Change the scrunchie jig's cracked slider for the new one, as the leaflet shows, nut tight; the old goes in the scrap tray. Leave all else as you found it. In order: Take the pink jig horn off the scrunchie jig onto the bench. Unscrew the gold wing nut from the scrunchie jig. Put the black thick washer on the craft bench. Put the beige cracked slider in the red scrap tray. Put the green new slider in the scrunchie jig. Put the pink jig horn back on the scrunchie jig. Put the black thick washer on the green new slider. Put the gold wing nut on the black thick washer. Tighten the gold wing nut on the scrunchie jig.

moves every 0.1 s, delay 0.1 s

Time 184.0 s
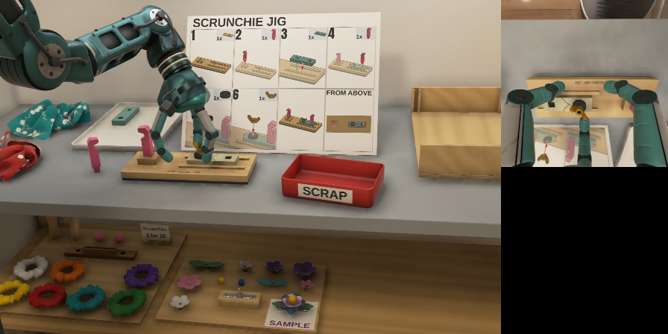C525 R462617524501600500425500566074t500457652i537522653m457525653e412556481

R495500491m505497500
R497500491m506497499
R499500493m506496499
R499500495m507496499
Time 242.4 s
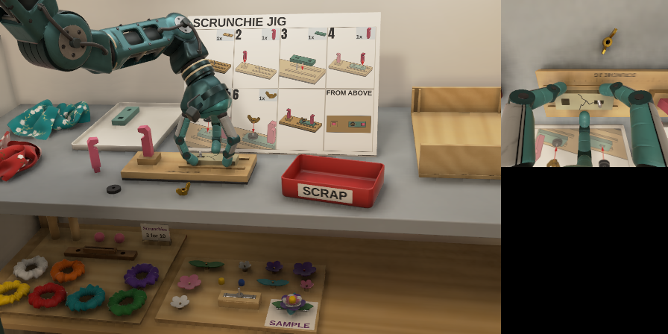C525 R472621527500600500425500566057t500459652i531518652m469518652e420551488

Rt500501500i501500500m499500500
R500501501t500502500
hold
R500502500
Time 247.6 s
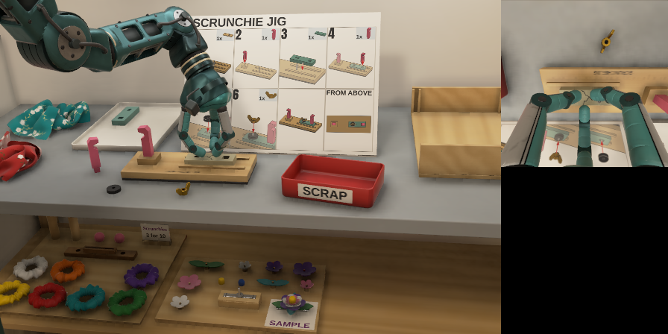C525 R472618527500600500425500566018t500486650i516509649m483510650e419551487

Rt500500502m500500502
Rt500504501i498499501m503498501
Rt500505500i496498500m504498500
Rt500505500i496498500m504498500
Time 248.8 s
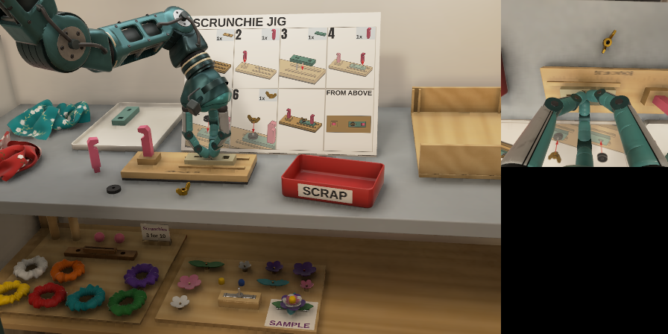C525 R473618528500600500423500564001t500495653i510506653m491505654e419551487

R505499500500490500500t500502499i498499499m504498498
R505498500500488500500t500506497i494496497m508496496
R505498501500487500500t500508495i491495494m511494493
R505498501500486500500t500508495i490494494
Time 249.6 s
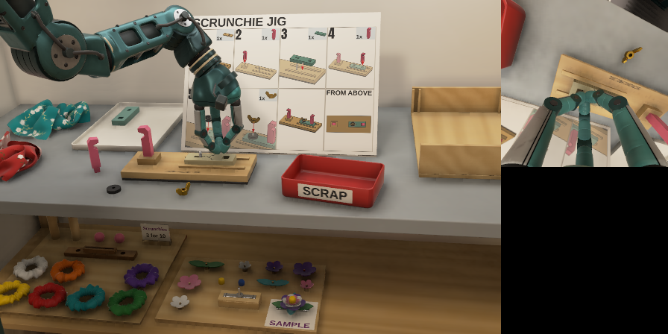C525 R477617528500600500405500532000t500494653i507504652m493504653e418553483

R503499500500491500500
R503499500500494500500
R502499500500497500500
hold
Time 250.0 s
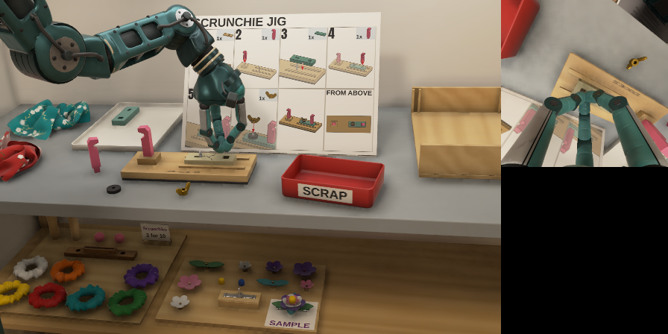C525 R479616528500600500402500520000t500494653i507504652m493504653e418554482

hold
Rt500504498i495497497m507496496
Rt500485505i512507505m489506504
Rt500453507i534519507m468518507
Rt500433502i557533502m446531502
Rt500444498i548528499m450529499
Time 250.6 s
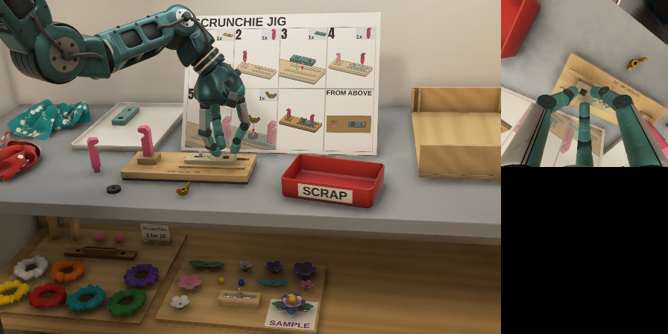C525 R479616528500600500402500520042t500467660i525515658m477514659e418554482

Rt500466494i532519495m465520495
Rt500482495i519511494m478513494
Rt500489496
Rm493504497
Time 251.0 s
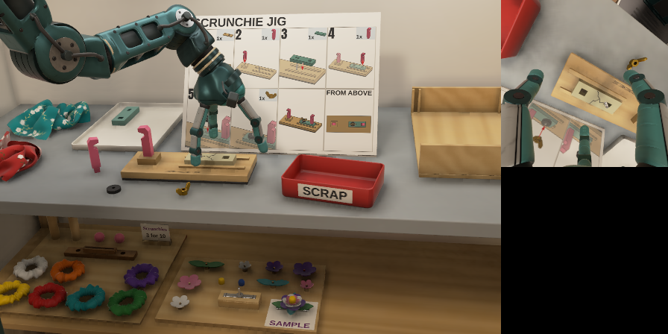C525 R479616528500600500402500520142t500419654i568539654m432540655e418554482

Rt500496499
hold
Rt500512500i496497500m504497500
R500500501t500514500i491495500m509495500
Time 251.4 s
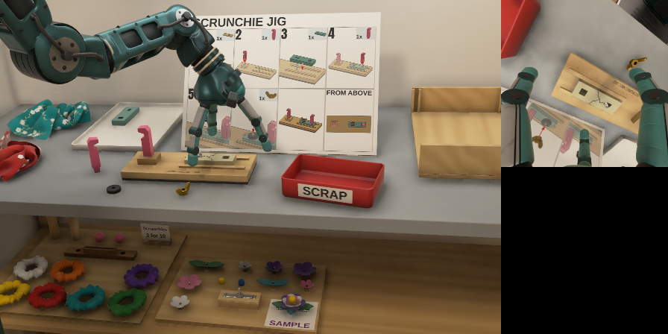C525 R479616528500600500402500520148t500414652i572542653m427542653e418554482

R499501501i490494500m510494500
R500502501t500508499i491495499m509495499
R500504500t500506500i491495500m509495500
R500504501t500505500i490494500m509495500
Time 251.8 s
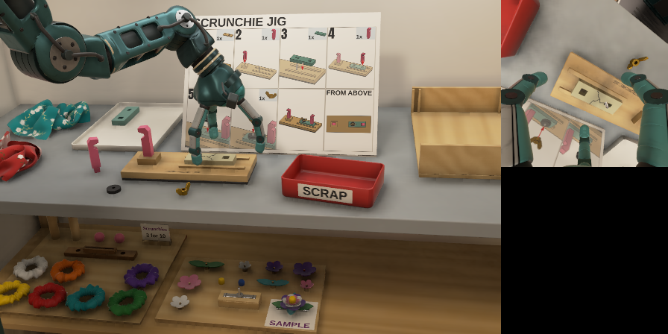C525 R479617528500600500402500520123t500430652i560535653m439535653e418554482

R500504501t500505500i490494500m510494500
R500504501t500506500i490494500m510494500
R499503500t500507500i490494500m510494500
R499503500t500508500i490494500m510494500
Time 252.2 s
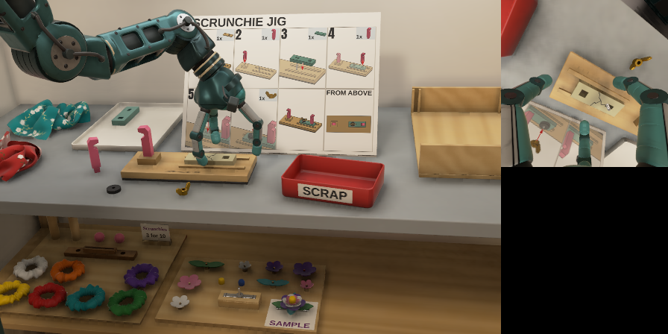C525 R479619528500600500402500520101t500437652i549528653m450529653e419553483

R500503500t500508500i490494498m510494499
Rt500509500i490494493m510494495
R500501500t500509500i490494489m510494490
R500501500t500509500i490494486m511494485
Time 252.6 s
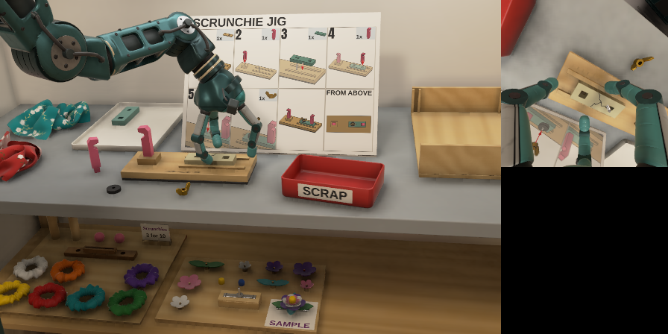C525 R479620528500600500402500520075t500447653i536521649m463521650e419553483

Rt500512494i496498493m504498493
Rt500512490i496498494m503498493
Rt500511487m502499497
Rt500509492i498499498m502499498
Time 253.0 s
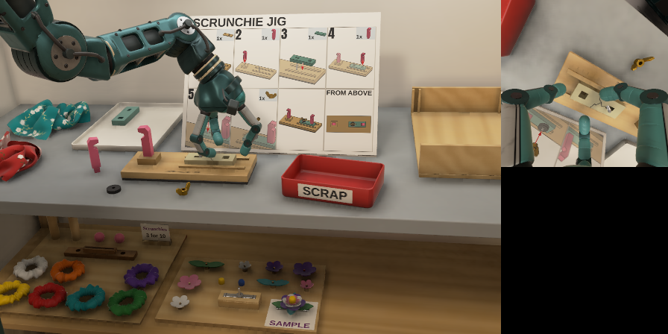C525 R479620528500600500402500520054t500461645i529516638m471517639e419553483

Rt500510499i491495495m510494495
Rt500497503i500500499m501500499
Rt500499499i501501501
Rt500498496
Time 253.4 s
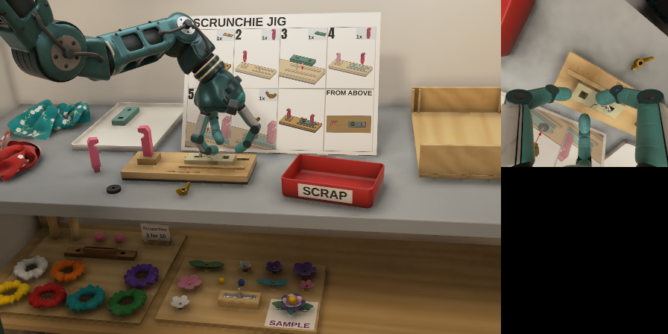C525 R479620528500600500402500520042t500467643i524514635m476514635e419553483

Ri502501501
Rt500501497
Rt500501498
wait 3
R500501500
R500503500
R500504500
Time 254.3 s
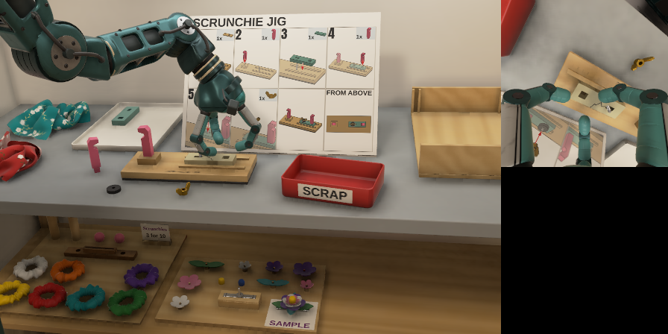C525 R479620528500600500402500520046t500468637i527516636m473516636e419553483

R500505500
R500506500
R500506500
R500506500
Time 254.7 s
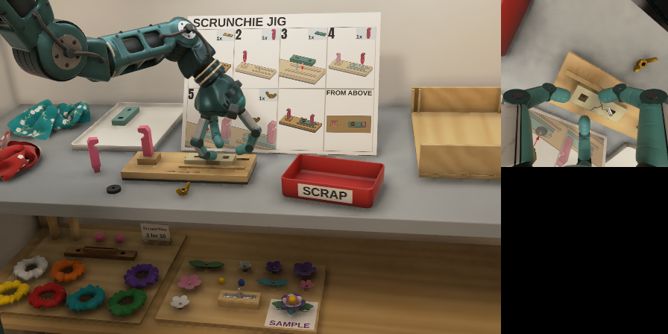C525 R479622528500600500402500520046t500468637i527516636m473516636e419553483

R500505500
R500505500
R500504500
R500503500
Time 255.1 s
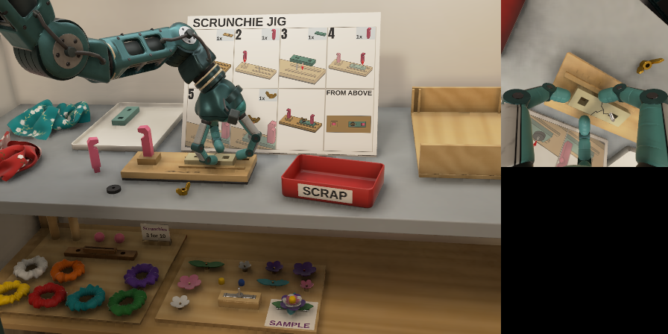C525 R479625528500600500402500520046t500468637i527516636m473516636e419553483

hold
hold
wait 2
R500501500
R500502500
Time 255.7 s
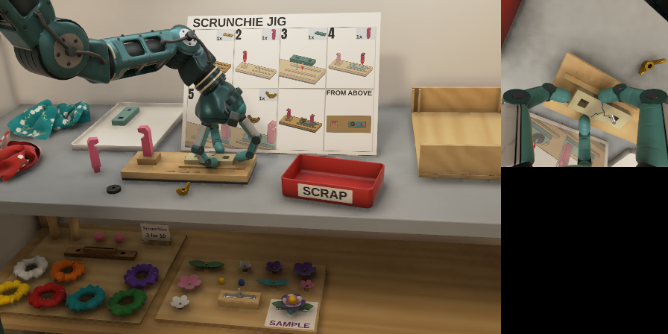C525 R479626528500600500402500520046t500468637i527516636m473516636e419553484

hold
R500501500
hold
R500501500
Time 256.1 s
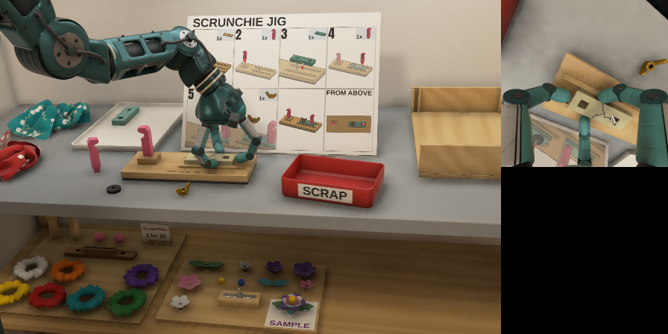C525 R479626528500600500402500520046t500468637i527516636m473516636e419553484

hold
R500501500
R500502500i501500501
Rm499500501
R500500500
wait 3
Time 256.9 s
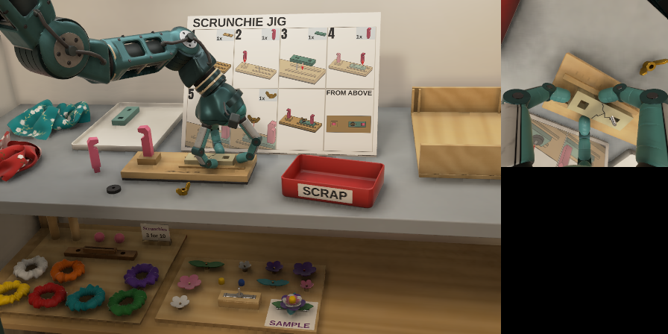C525 R479626528500600500402500520046t500468636i527516636m473516636e420553484

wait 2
Rt500504500i496498500m504498500
hold
Ri496498500m504498500
Rt500505500i496498500m504498500
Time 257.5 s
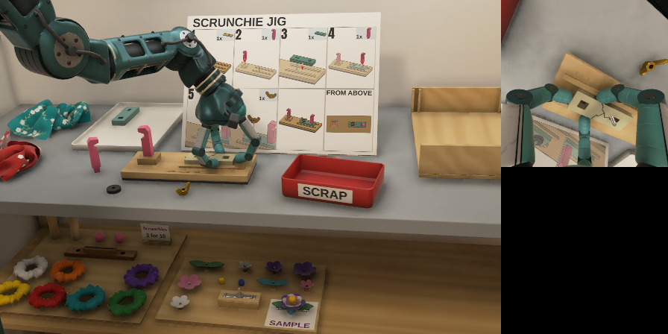C525 R479626528500600500402500520040t500472636i525514636m475514636e420553484

Rt500500499i499500500m501500500
Rt500502498i497498498m503498498
Rt500503498i495497497m505497497
hold
hold
hold
hold
hold
R500501500
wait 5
R500500500501499500500
R501499500
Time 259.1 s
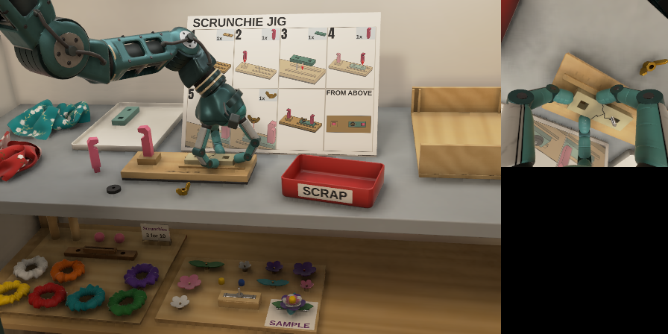C525 R479627528500600500402500520038t500473636i524514636m476514636e420553484

R502497500
R502494500
R500493500
R500493500t500502499
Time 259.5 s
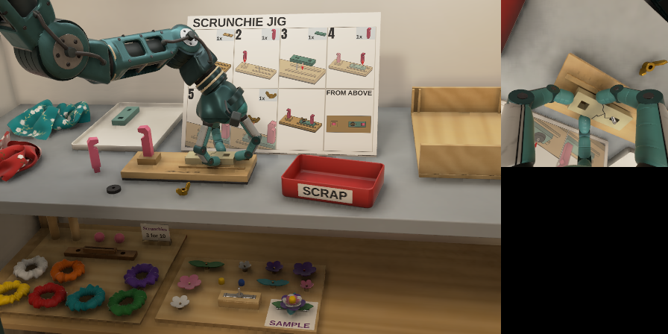C525 R479625528500600501402500519038t500474636i524514636m476514636e419553483

R500492499
R500491499
R500490500i494497497
R500490501i494497497
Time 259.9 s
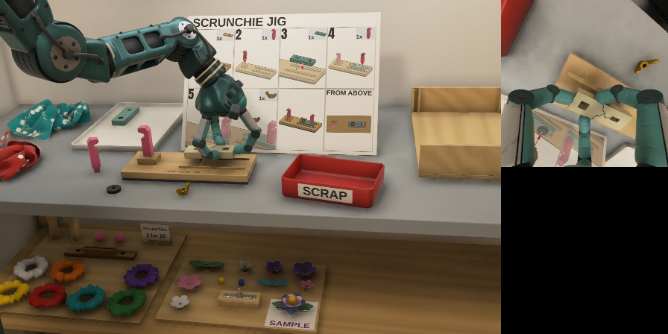C525 R479621528500600501402500519037t500474636i524514636m476514636e419554482

R499491501i494498497m506498497
R499492500i494498497m506498497
R500494500
R501495500
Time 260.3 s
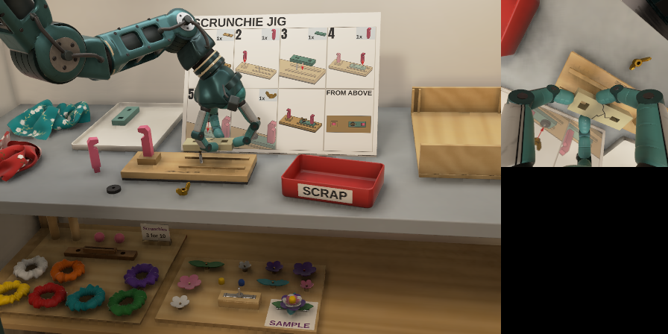C525 R479618528500600501402500519037t500474636i524514636m476514636e418554482

hold
hold
hold
R503498498
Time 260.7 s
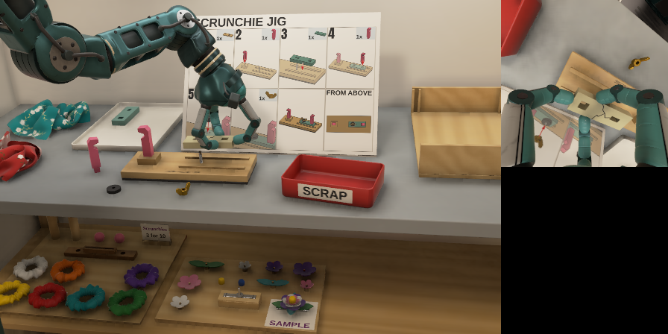C525 R479617528500600501402500519037t500474636i524514636m476514636e418554482

R507495496500499500500
R512492495500498500500
R516490494500497500500t500501500i494498497m506498497
R521488491500496500500i494498497m506498497
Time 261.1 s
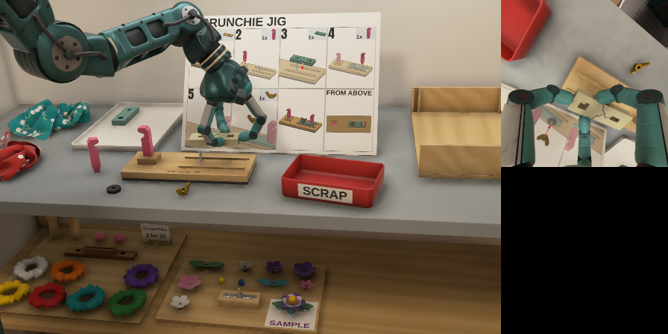C525 R482615527500600501402500518037t500474636i524514636m476514636e420553482

R524486490500496500500i494498497m506498497
R526487490500496500500i494498497m506498497
R526489489500496499500i494498497m506498497
R526492489500495499500i494498497m506498497
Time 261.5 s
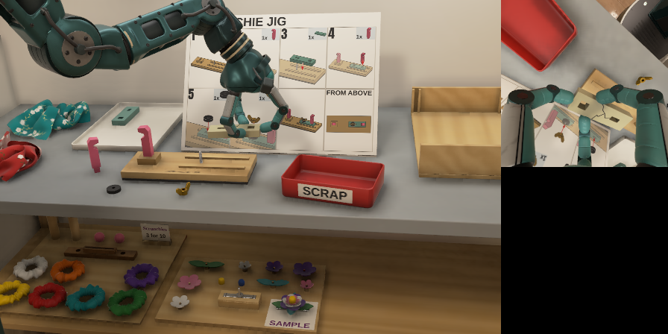C525 R494609522500600501401500511038t500474636i524514636m476514636e425551481

R527493489500495500500i494498497m506498497
R527495489500495500500i494498497m506498497
R528495489500495500500i494498497m506498497
R528495489500495500500i494498497m506498497
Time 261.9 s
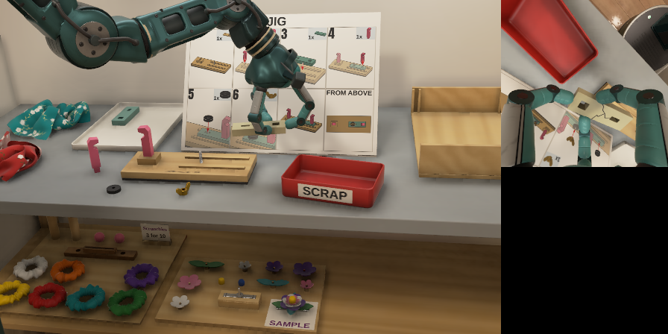C525 R506606517500600500400500503038t500473636i524514636m476514636e432548481

R528496489500495499500i494498497m506498497
R528497488500495499500i494498497m506498497
R528496487500495500500i494498497m506498497
R528495487500495500500i494498497m506498497
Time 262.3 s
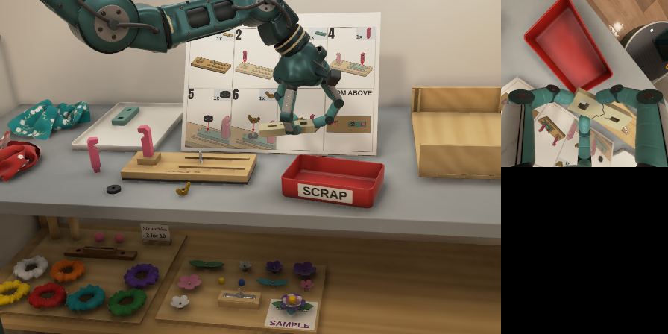C525 R518604512500600500400500495038t500473636i524514636m476514636e441543480

R527495487500496499500i494498497m506498497
R523495489500496499500i494498497m506498497
R518495492500497500500i494498497m506498497
R514496494500498500500i494498497m506498497
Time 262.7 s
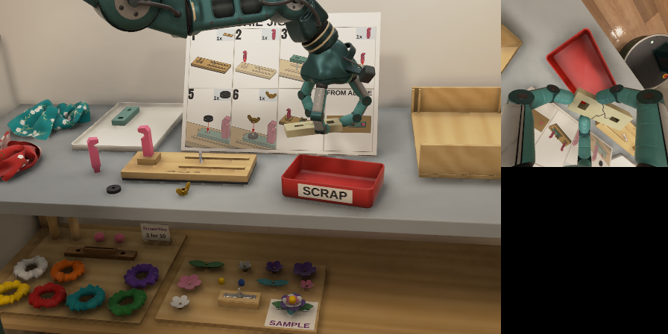C525 R529602507500600500401500489038t500473636i524514636m476514636e451535479

R510498495501498500500i493498497m506498497
Rt500501500i493498497m507498497
R501499500500500499500i493498497m507498497
Ri493498497m507498497
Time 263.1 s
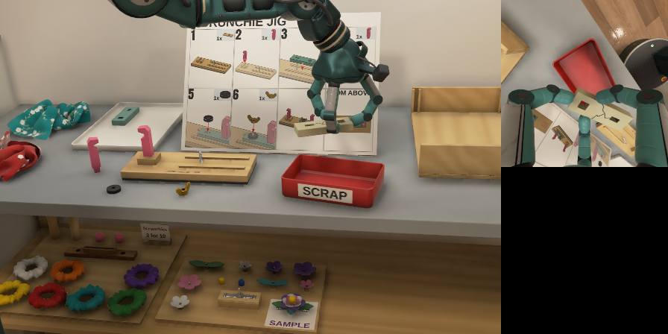C525 R533602505500600501401500487038t500473636i524514636m476514636e456530478

Ri493498497m507498497
R500500500i493498497m507498497
R500504500i493498497m507498497e501504500
R500512500i493498497m507498497e501512500
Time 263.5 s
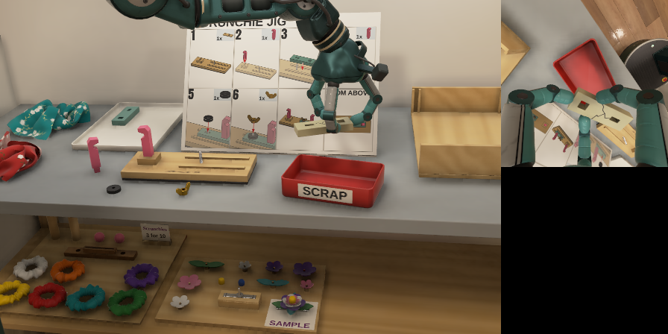C525 R533602505501600501401501487038t500473636i524514636m476514636e455530478

R500520500i493498497m507498497e501518500
R500524500i493498497m507498497e502519501
R500524500i493498497m507498497e502517501
R500520500i493498497m507498497e501518500
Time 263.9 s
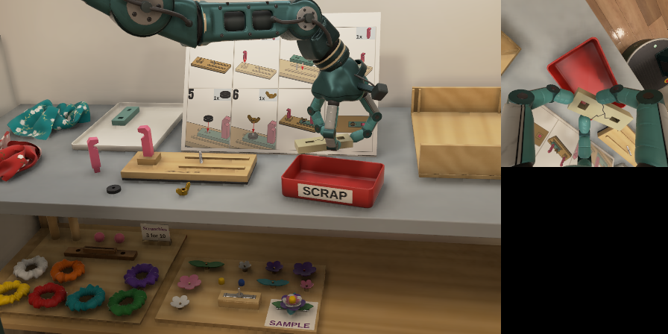C525 R533611505500600501401500487038t500473636i524514636m476514636e456537479

R500517500i493498497m507498497e500519500
R499518500i493498497m507498497e500519500
R499517500i493498497m507498497e500519500
R500512500i493498497m507498497e499521499
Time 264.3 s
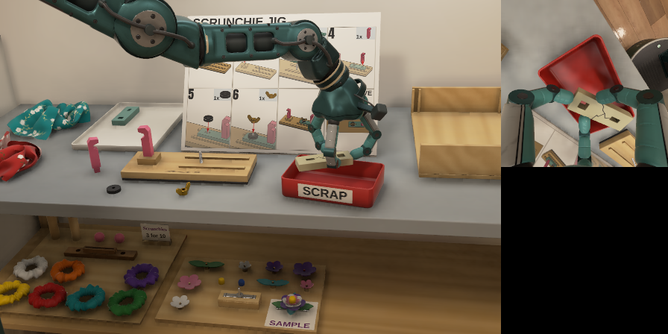C525 R533620505501600501401501487038t500473636i524514636m476514636e456545479

Ri493498497m507499497
Ri493498497m507499497
Ri493498497m507498497
Ri493498497m507498497
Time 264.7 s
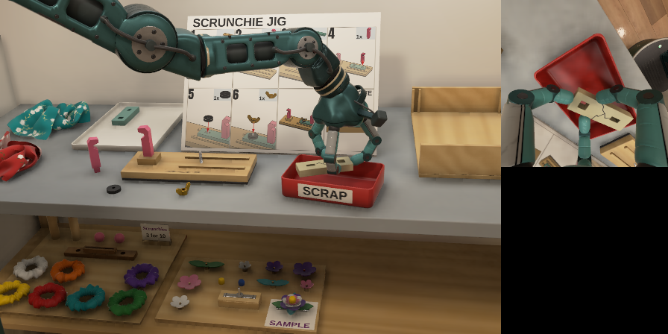C525 R533622505501600501401501487038t500473636i524514636m476514636e455550478

Ri493499497m507499497
Ri493499497m507499497
R500502502i493499497m507499497
R500503502i493498497m507499497
R499504502i493498497m507499497
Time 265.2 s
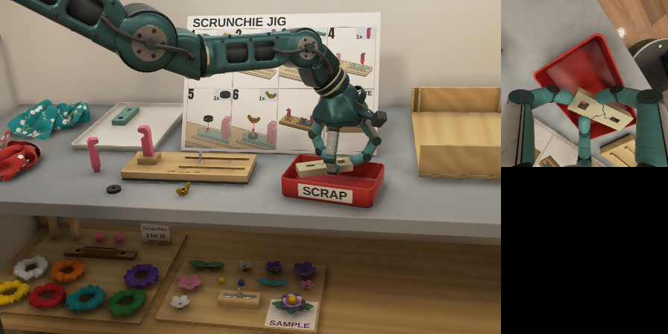C525 R533622506501600501401501487038t500473636i524514636m476514636e456550479

R500505501i493499497m507499497
R500506500i493499497m507499497
R500505500i493499497m507499497
R499505500i493499497m507499497
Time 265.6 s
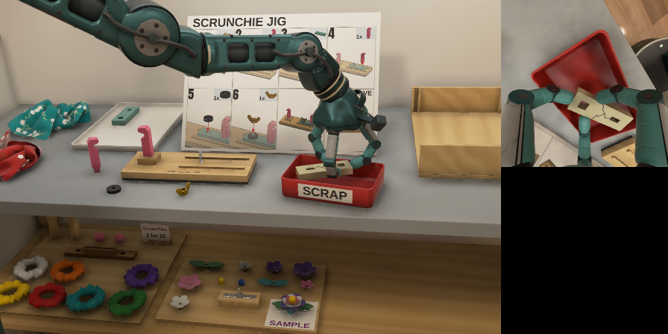C525 R533624506501600501401501487038t500473636i524514636m476514636e457548479

R499504500i493499497m507499497
Ri493499497m507499497
Ri493499497m507499497
Ri493499497m507499497
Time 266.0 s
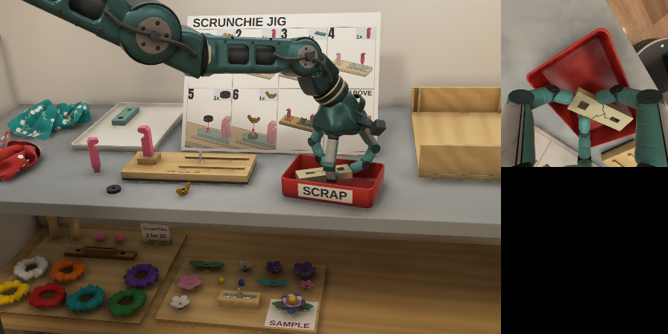C525 R533626506501600501401501487038t500473636i524514636m476514636e457548480

Ri493499497m507499497
Rt500501500i496499498m504499498
Rt500501500i499500500m501500500
Rt500499500i501500500m499500500
Rt500498500i502501500m498501500
Rt500497500i502501500m498501500
Rt500496500i503502500m497502500
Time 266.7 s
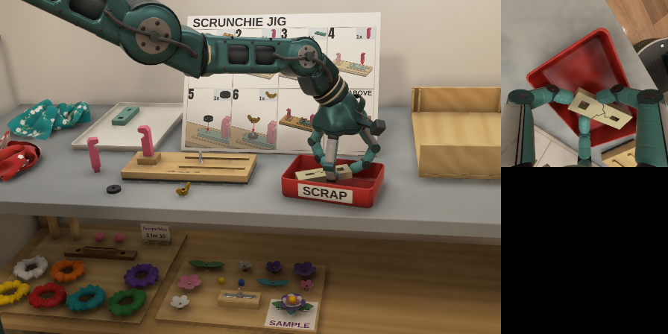C525 R533626506501600501401501487040t500472636i525514636m475514636e457548479

Rt500496500
hold
hold
hold
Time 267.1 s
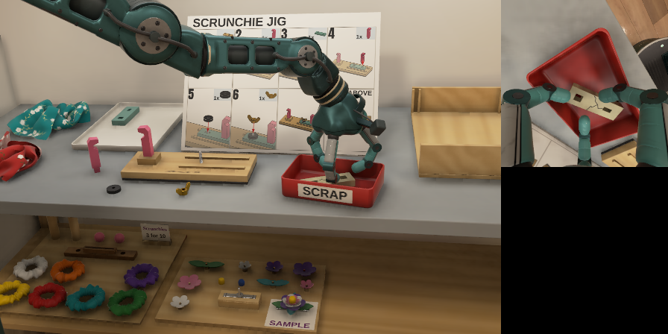C525 R533626506501600501401501487047t500468636i528516636m472516636e457548479

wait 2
R500493500
R500486500
R499479501
R497474501
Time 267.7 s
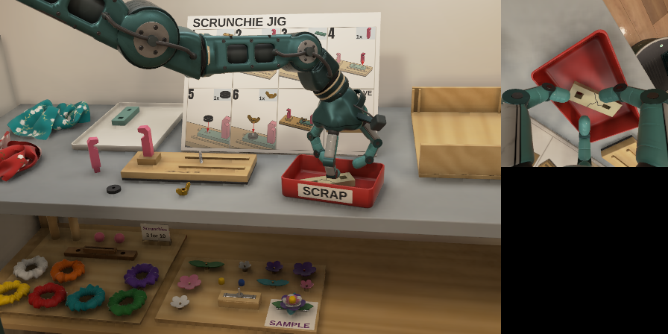C525 R533623506501600501401501487047t500468636i528516636m472516636e456549479

R490472504
R480474507
R470479511
R463484514
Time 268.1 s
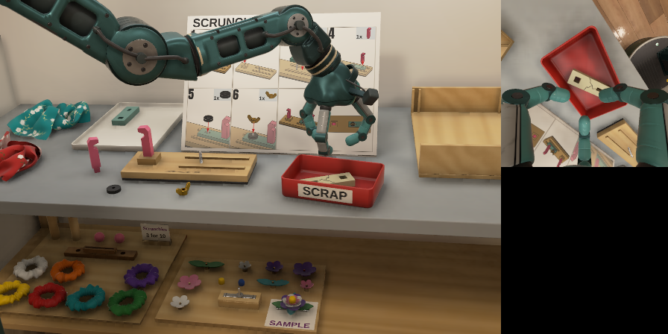C525 R529611508501600501401501487048t500468636i528516636m472516636e450556478

R459488516
R457489516
R456490516
R456491517
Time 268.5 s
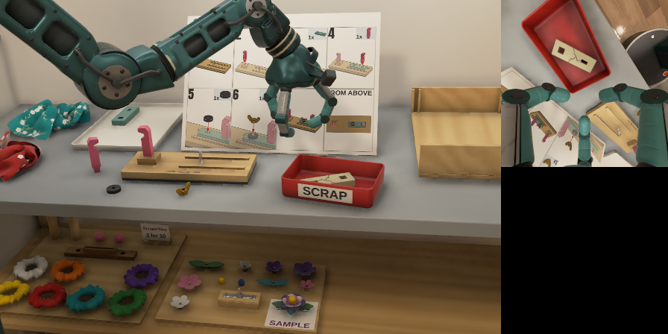C525 R511605514501600501401502487048t500468636i528516636m472516636e438565479

R457491519
R457491519
R457492518
R457492518
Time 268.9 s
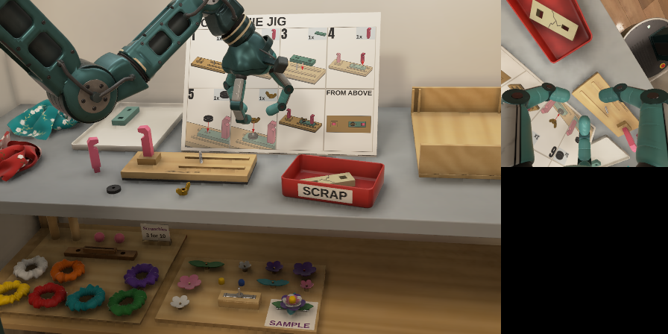C525 R492600522501600501401502487048t500468636i528516636m472516636e427570481

R458492518
R459492518
R459492520500499501500
R460492522500498501500
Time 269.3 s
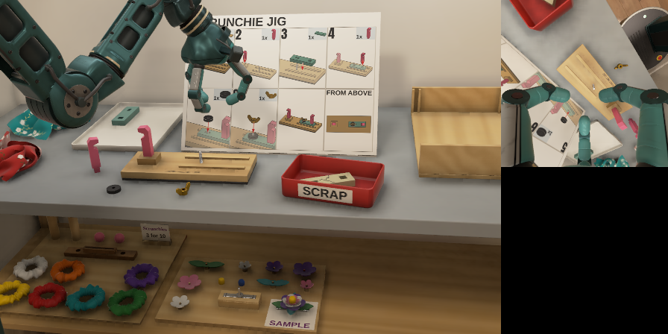C525 R473597530501600501401501487048t500468636i528516636m472516636e419573484

R461492524499498501500
R461491525499497501500
R462492526500497501500
R463493527500497501500
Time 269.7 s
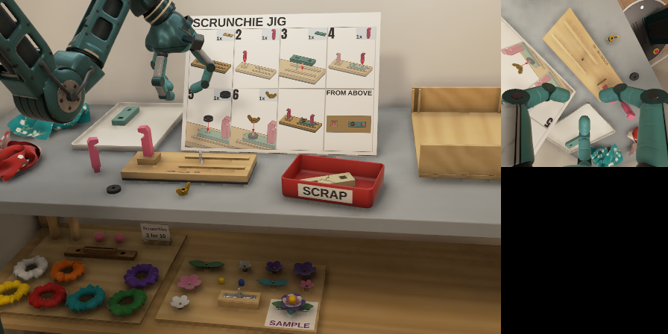C525 R456593540501600500401501483048t500468636i528516636m472516636e412572489

R462494528500497501500
R461494528500497500500
R461494528500498500500
R462494529500498501500
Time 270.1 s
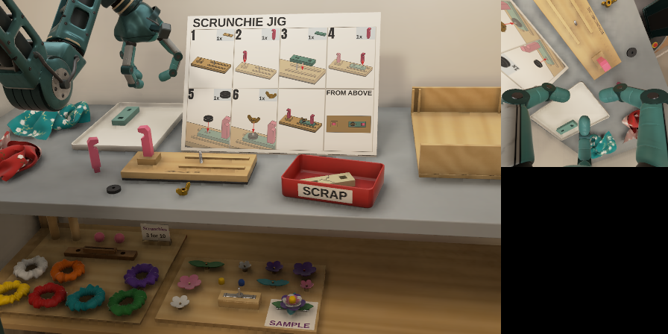C525 R439590552501600500402501479048t500468636i528516636m472516636e406570496

R465493530500497501500
R467492531501497500500
R472493534501497500500
R479493537
